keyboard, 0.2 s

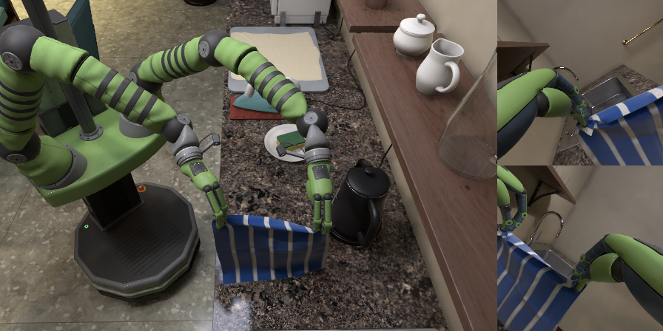R -65 736 463, 25 81 -53, 34 -58 -74, 0, tips 9 39 145, 23 40 144, 9 51 148. L 172 745 452, 8 88 -48, -8 48 87, 0, tips 13 -36 146, 22 -45 142, 6 -48 143. Camera 991, 1 76 65, 100 -1 0

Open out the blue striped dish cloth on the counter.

R> f14 w20 q1 L> f13 w20 i2 e2
